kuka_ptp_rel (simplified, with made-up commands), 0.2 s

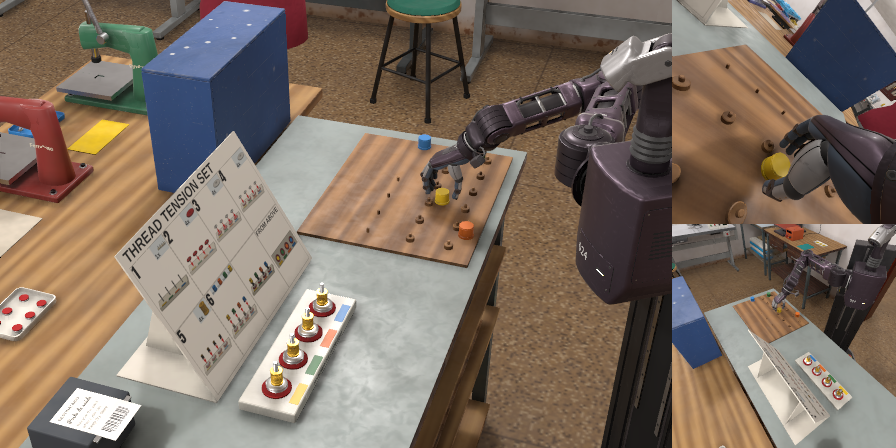R joints 90 135 -105 135 49 -53 53, 209 -476 36, 0 0 -100, 77 -63 0, 45, tips 12 11 105, 17 69 105, 3 68 106, -11 68 103, -23 69 91. Torso joints 605. Base. Camera 834 1130 1127, -19 -80 -57, -97 25 -2

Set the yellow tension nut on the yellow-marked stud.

PTP_REL {A1 0.36, A2 -0.19, A3 -1.42, A4 -0.35, A5 -1.27, A6 0.59, A7 0.50}
GRIP(40.4)
SET_thumb({thumb_x 0.5, thumb_y 3.6, thumb_z -0.5})
SET_index({index_x 0.0, index_y -1.1, index_z 0.0})
SET_middle({middle_x 0.0, middle_y -2.1, middle_z -0.4})
